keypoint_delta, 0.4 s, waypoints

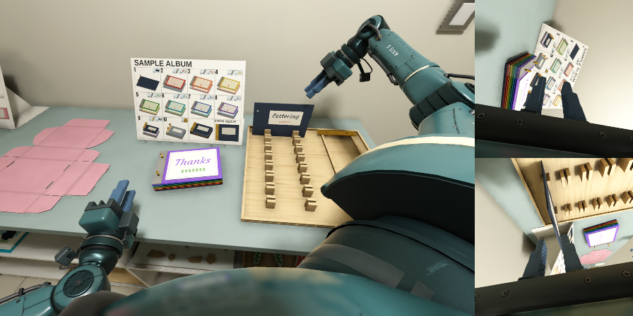R 242 284 613, -57 82 8, -9 4 -100, 24. L -264 372 274, -14 9 99, -9 -99 8, 26. Base. Head -36 44. Camera 486, 0 70 72, 100 0 0

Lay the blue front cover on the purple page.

R499518499500500505499501496 L500500500 B500500500
